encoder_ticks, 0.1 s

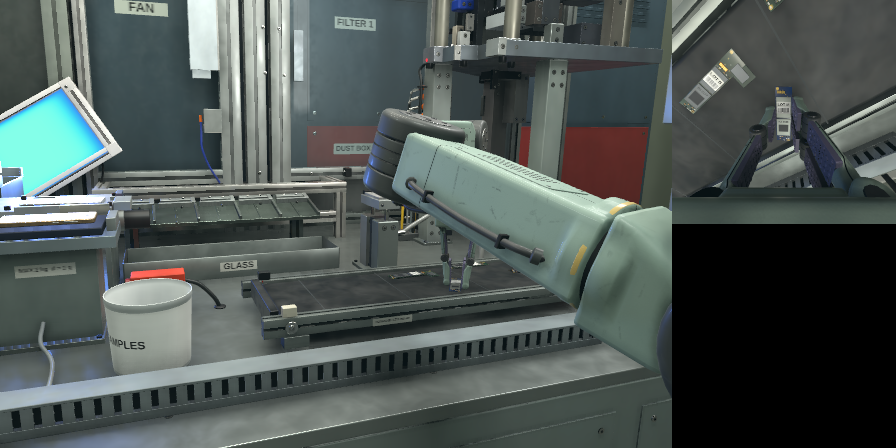R joints 28 104 97 65 74 90 -13, 541 -556 844, 0 0 -100, -98 -19 0, 19. Torso joints 580. Camera 342 363 1124, 43 -88 -20, -90 -44 1
2367,3232,3154,2784,2893,3068,1902,19,580

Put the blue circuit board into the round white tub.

2368,3228,3157,2783,2894,3064,1904,10,580
